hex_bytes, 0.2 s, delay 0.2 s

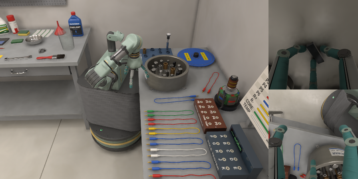R -15 722 1014, 0 100 0, 27 0 96, 142, tips 0 -82 147, 71 41 147, -71 41 147. L 67 1693 1775, 0 100 0, 87 0 -49, 43, tips 0 29 146, 25 -15 146, -27 -15 146. Base. Camera 1707, -2 63 78, 100 2 0

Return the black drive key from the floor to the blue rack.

7FC8067FF800800800000800800800800800800800800800800800805800800800C0C80087F8318997A383F76B7A1843800800800
